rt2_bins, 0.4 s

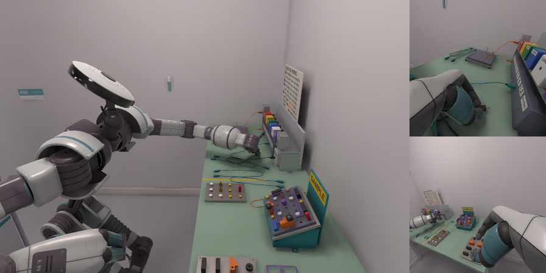R 398 -534 407, -6 70 -71, 97 21 13, 13, tips 22 34 153, 23 81 155, 8 54 93. L 762 615 33, 50 39 -77, 66 -75 4, 0, tips 21 -45 153, 24 -73 155, 9 -54 81. Base. Camera 653 -847 786, -15 91 -40, 99 14 -4

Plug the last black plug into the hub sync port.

0 128 128 128 128 128 128 227 128 128 128 128 128 128 128 128 128 116 120 188 126 127 108 255 128 130 128 127 126 128 128 127 128 128 128 128
